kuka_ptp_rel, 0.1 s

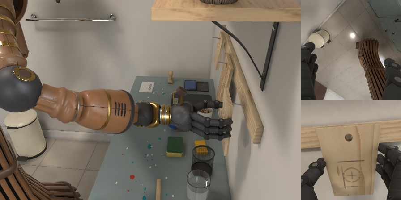R joints -29 66 89 -53 -53 -139, 482 -763 344, 71 -71 5, -71 -71 0, 94, tips 0 -57 146, 23 55 146, 0 55 147, -23 55 147. L joints -11 141 121 -48 57 -67, 435 370 518, 0 0 -100, 0 -100 0, 126, tips 0 76 145, 23 -74 147, 0 -74 147, -23 -74 147. Torso joints 942. Camera -31 -1119 777, 50 68 -53, 79 -61 -3

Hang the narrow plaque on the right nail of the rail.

R: PTP_REL {A1 -0.05, A2 1.03, A3 -0.07, A4 2.57, A5 1.08, A6 -0.88}
R: GRIP(79.7)
L: PTP_REL {A1 0.01, A2 -0.06, A3 0.01, A4 -0.06, A5 0.02, A6 0.02}
